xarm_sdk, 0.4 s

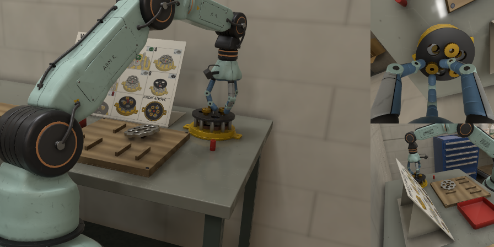R 469 -391 90, 0 0 -100, 95 30 0, 34, tips 0 -25 146, 22 13 146, -22 12 147. Base. Camera -703 -244 409, 95 -3 -31, -1 -100 6
arm.set_servo_cartesian([469.2, -391.2, 89.6, -179.9, 0.2, 107.4])
arm.set_gripper_position(204)
arm.move_thumb(0.0, -24.7, 146.0)
arm.move_index(21.6, 12.9, 146.3)
arm.move_middle(-22.0, 12.5, 146.5)
base.move(0.0, 0.0, 0.0)

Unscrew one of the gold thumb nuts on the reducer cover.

arm.set_servo_cartesian([469.3, -391.1, 89.5, -180.1, -0.2, 52.1])
arm.set_gripper_position(205)
arm.move_thumb(0.0, -24.1, 145.9)
arm.move_index(20.9, 12.4, 146.2)
arm.move_middle(-21.6, 12.4, 146.4)
base.move(-0.1, -0.1, 0.0)
